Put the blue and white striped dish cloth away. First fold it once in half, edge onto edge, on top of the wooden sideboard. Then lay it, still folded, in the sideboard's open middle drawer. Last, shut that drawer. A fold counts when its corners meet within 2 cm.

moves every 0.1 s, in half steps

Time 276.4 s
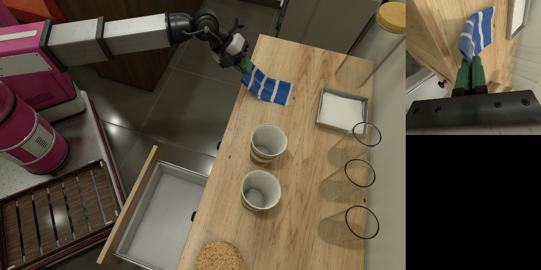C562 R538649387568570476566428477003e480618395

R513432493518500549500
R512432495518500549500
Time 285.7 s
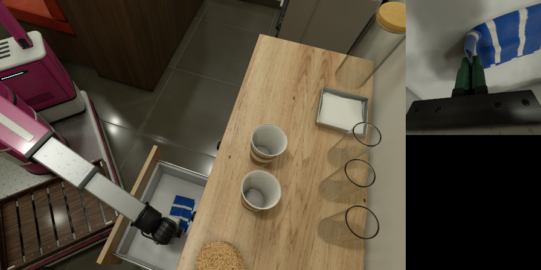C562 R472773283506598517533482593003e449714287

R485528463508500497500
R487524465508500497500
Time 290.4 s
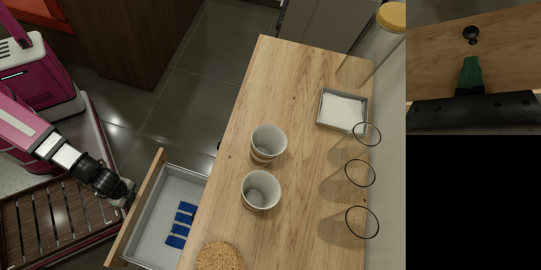C562 R436742306523597492534500594000e404685320

R599504463489500471500
R599504463489500469500
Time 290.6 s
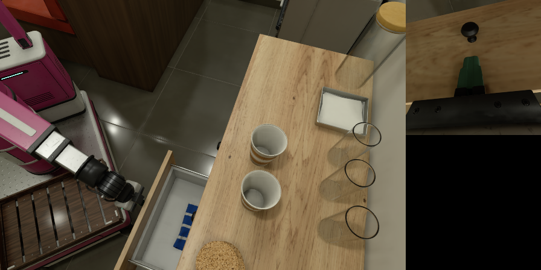C562 R446743302533594489534500594000e409687318

R599504463489500469500
R599502463489500471500
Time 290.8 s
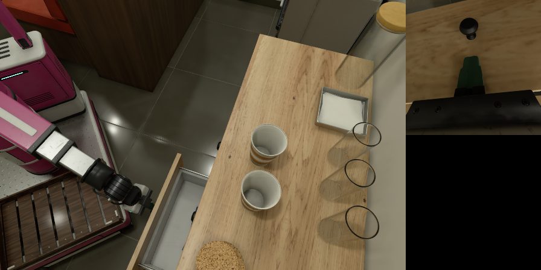C562 R455743299542589485533500594000e414690317

R599502463489500471500
R599502463489500471500
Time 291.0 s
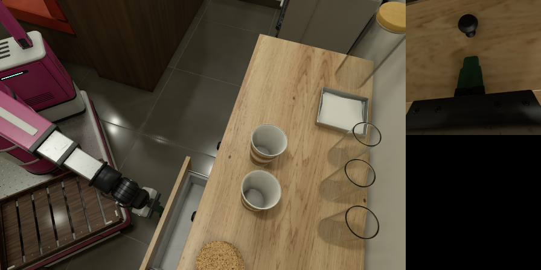C562 R465743295551584482533500594000e419693315

R595500466492500477500
R591500466495500484500
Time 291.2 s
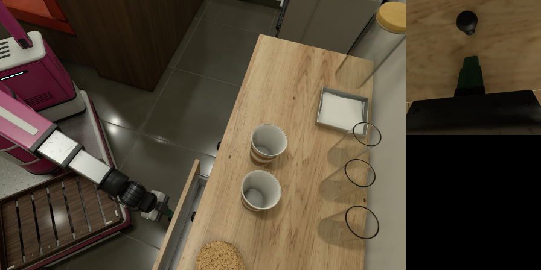C562 R474744292558579480533500594000e425695312

R589498466
R586498469
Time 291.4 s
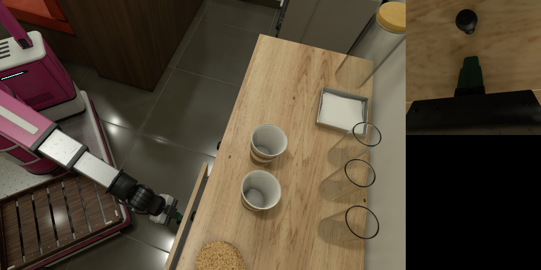C562 R482744289560577479533500594000e432697310

R574498474
R558498479
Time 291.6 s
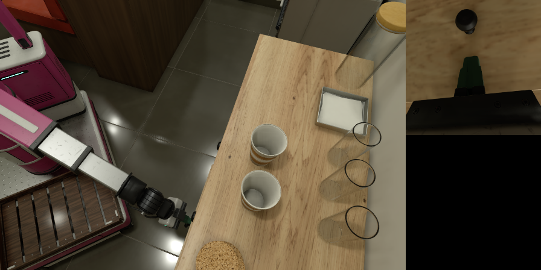C562 R490744287560577479533500594000e439697307

R545498484
R537498485
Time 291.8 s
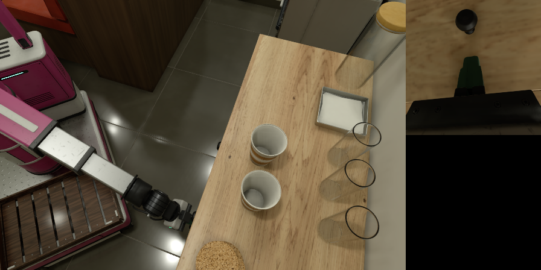C562 R494744285560577479533500594000e443697306

R533498487
R531498487
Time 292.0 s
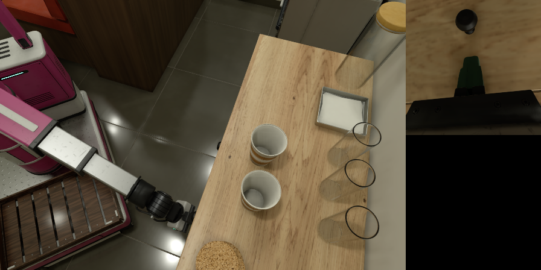C562 R496744284560577479533500594000e446697304

R521498492
R500498500500500500510
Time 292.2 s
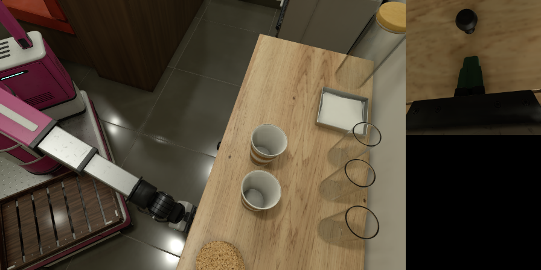C562 R497744284560577479533500594000e447697304

R500498500500500500505
hold
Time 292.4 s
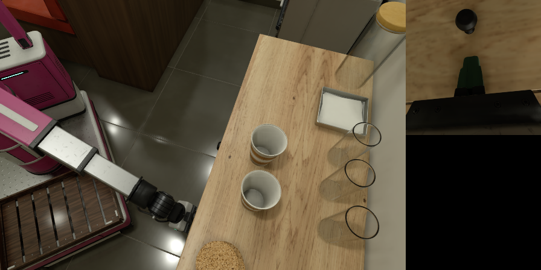C562 R497744284560577479533500594000e447697304

hold
hold
R469482511500500500531
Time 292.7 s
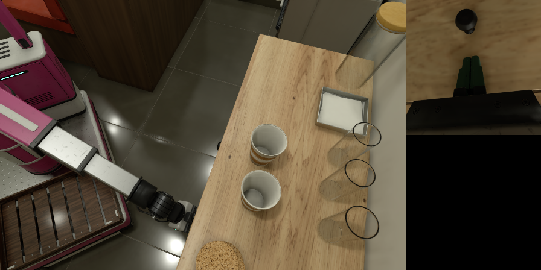C562 R497744284560577479533500594000e447697304

R438466521500500500540
R418456529500500498540
